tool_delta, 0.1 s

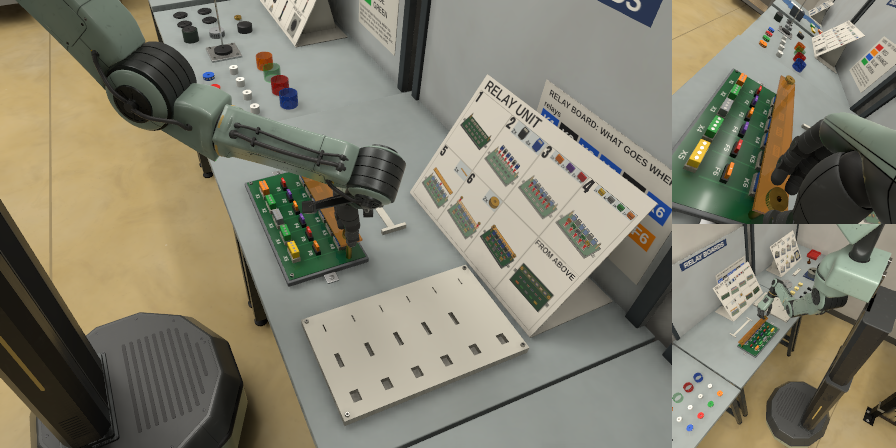R 22 692 680, 2 100 0, -13 0 99, 27, tips 20 33 148, 31 79 150, 8 80 149, -14 48 80. Base. Camera 784, 0 71 71, 100 1 0

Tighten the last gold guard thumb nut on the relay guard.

R500500499500502469499t500500500i500499500m500500500r500500500
